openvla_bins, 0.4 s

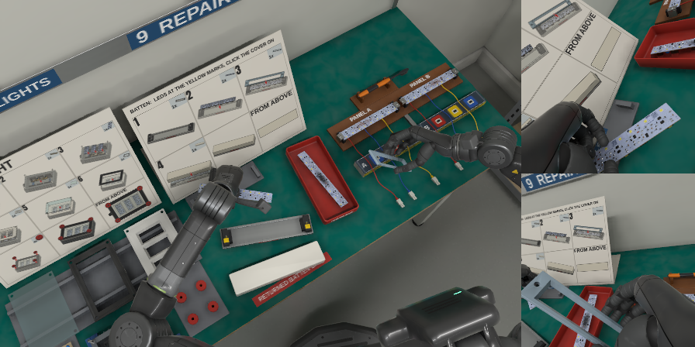R 311 -31 1142, -69 57 45, -43 -82 37, 34, tips 15 22 124, 21 71 125, 4 71 126, -13 71 121, -27 67 109. L -67 50 1227, -1 42 91, -15 90 -41, 9, tips 17 -30 107, 18 -63 108, 6 -45 66, -10 -42 58, -22 -40 53. Base. Camera 1191, 0 -41 -91

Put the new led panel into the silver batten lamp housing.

128 128 128 128 128 128 51 128 128 128 128 128 128 128 128 128 128 128 128 128 128 128 142 141 122 128 166 212 13 128 128 128 128 128 128 128 128 128 128 128 128 128 128 128 128 128 128
